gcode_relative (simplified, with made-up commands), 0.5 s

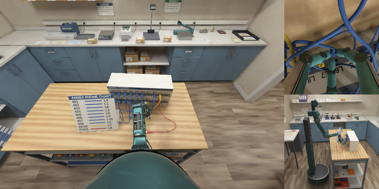R 612 -5 65, 71 8 -70, 51 62 59, 14, tips 0 -11 153, 17 10 154, -14 8 153. Base. Head 0 50. Camera 107 0 828, 64 0 -77, 0 -100 0

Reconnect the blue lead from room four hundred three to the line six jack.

G91 G1 X-0.4 Y-1.8 Z16.4 A0.1 B0.0 C-0.5 S0.2
